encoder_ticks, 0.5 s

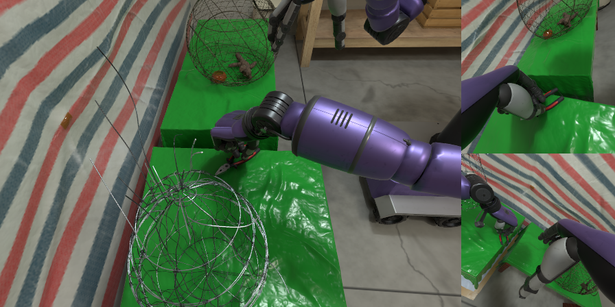R joints 53 -13 -34 105 -9 -116 32, 763 36 353, 0 0 -100, 100 0 0, 168, tips 26 -18 216, 37 182 218, 7 183 219, -22 184 213, -49 181 180. L joints 64 28 -56 66 68 -54 -21, 964 237 47, 0 0 -100, -70 72 0, 2, tips 26 -68 218, 41 -98 220, 11 -93 219, -17 -71 116, -37 -68 104. Torso joints 250. Camera 926 835 762, 8 -64 -77, -100 -7 -5
2656,1899,1659,3242,1950,723,2409,168,26,-18,216,37,182,218,7,183,219,-22,184,213,-49,181,180,2782,2362,1411,2796,2819,1436,1807,2,26,-68,218,41,-98,220,11,-93,219,-17,-71,116,-37,-68,104,250

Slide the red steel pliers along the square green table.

2656,1899,1659,3242,1950,723,2409,168,26,-18,216,37,182,218,7,183,219,-22,184,213,-49,181,180,2791,2356,1415,2779,2826,1431,1794,39,26,-49,218,41,-115,219,11,-115,219,-17,-71,116,-37,-68,104,250
